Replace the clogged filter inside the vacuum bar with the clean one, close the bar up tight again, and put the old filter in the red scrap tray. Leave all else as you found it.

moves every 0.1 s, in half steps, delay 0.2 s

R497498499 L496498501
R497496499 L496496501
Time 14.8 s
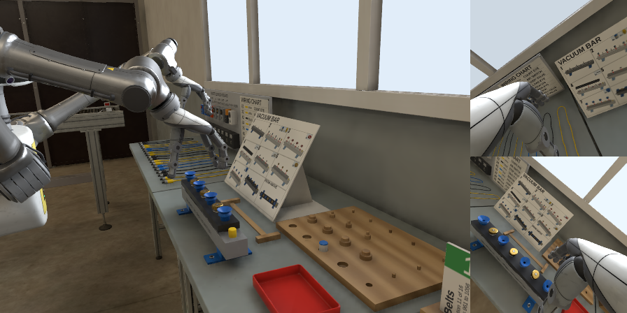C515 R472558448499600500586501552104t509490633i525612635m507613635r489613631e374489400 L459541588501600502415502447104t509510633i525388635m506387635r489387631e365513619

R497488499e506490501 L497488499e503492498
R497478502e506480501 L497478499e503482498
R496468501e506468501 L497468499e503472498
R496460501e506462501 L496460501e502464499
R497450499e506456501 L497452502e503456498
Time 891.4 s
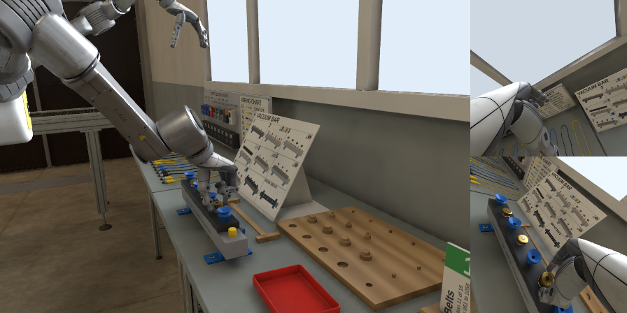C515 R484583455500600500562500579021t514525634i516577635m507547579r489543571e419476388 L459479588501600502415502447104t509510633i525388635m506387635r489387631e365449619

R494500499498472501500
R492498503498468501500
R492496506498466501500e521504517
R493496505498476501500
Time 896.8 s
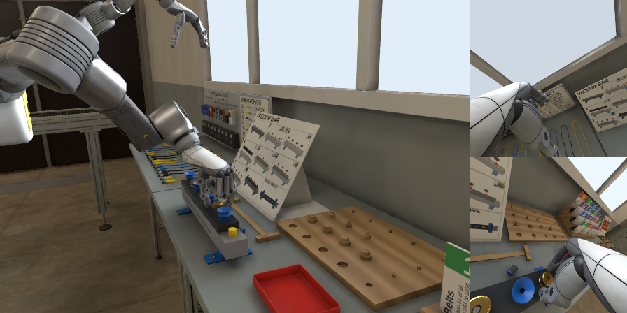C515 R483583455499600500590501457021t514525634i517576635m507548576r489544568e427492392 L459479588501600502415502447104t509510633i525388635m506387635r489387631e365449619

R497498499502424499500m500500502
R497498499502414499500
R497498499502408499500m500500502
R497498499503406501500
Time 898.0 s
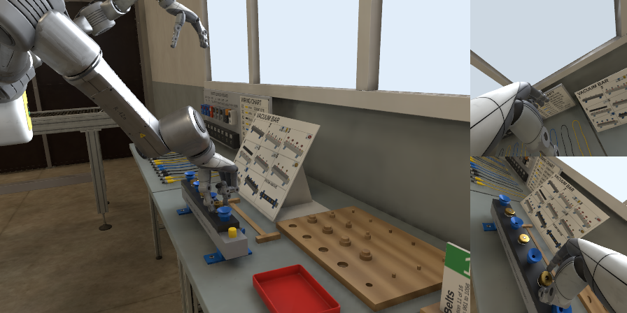C515 R484583455500600500559500581021t514525634i516577635m507547580r489543571e419475388 L459479588501600502415502447104t509510633i525388635m506387635r489387631e365449619

R496496501497474499500
R492498503498468501500
R495494506500470500500
R495494506501480502500
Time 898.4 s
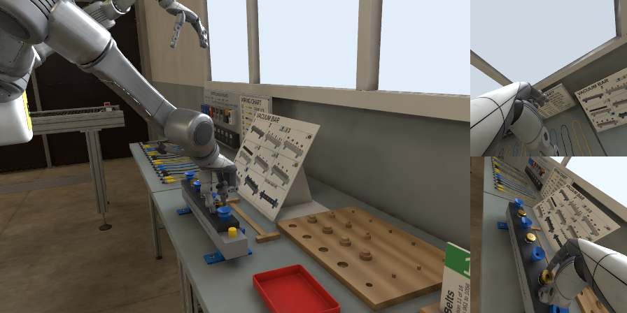C515 R483584454501600499543500590021t514525634i516577635m507547580r489543571e422473391 L459479588501600502415502447104t509510633i525388635m506387635r489387631e365449619

hold
hold
hold
Rt500502500i500498500
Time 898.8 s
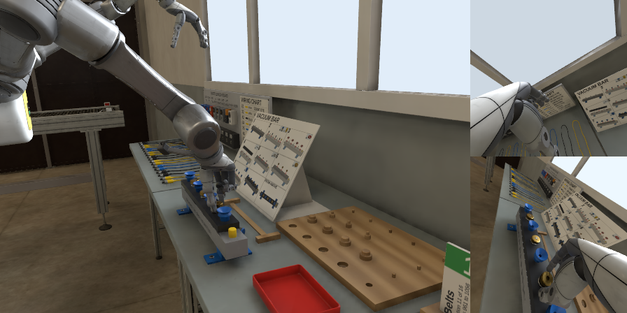C515 R483583455500600500535500594021t514525634i516577635m507547580r489543571e423474392 L459479588501600502415502447104t509510633i525388635m506387635r489387631e365449619

Rt501504500i500496500
hold
Rt501503500i500496500
Rt501503500i500496500
Ri500496500
Rt500498500i500496500
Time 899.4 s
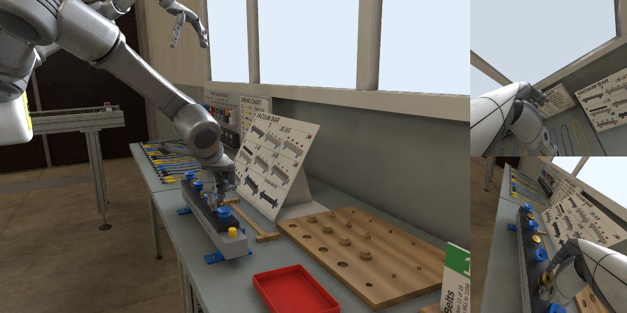C515 R483583455500600500535500594015t515529634i516573635m507547580r489543571e423474392 L459479588501600502415502447104t509510633i525388635m506387635r489387631e365449619

Rt500501500i500499500
Rt500505499i500495499m500500499
Rt501509499i501493498m500500496r500500497
R497498499499506498500t501506499i501494499
R497498499497520499500t500507499i501493499m500500497r500500497
R497498499497528499500t500506498m500500497r500500497
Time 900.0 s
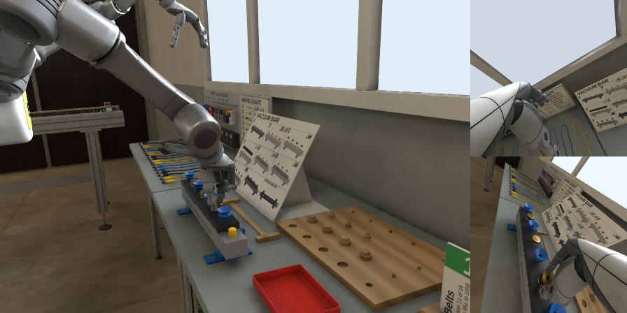C515 R483583455500600500535500594012t515530634i516570635m507547577r489544569e423474392 L459479588501600502415502447104t509510633i525388635m506387635r489387631e365449619

R498498501500530500500t500507498i501491497m500500497r500500497
R498498501502528499500t500508498i501490497m500500497r500500497
R498498501502526499500t500510498i501490497m500500497r500501497
R494498502502524499500t501512497i501490497m500500497r500501497
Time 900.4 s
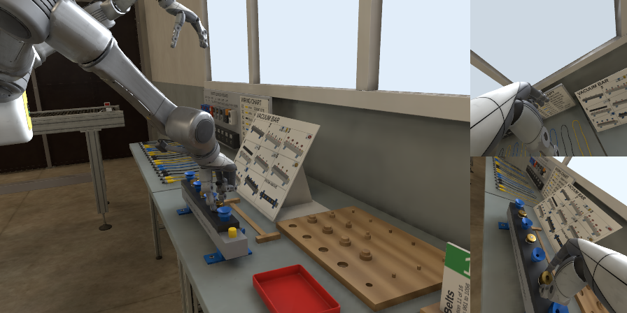C515 R483583455499600498552502585012t515530634i517569635m507547574r489544565e421474390 L459479588501600502415502447104t509510633i525388635m506387635r489387631e365449619

R494498502502524499500t501512497m500500497r500501497
R493498500502534499500t501512497m500501497r500501498
R494498502502548499500t500511497
R494498502502556499500t500511497r499501499
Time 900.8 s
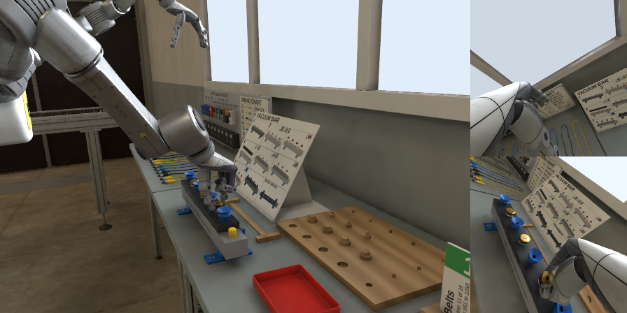C515 R483583455499600498566502575011t515531634i517569635m507547570r489545562e419476388 L459479588501600502415502447104t509510633i525388635m506387635r489387631e365449619

R495498503502568499500t500510498r499501499
R495498503502584499500t500510498
R495496503500592500500t500510498
R497498502500594500500t500510497
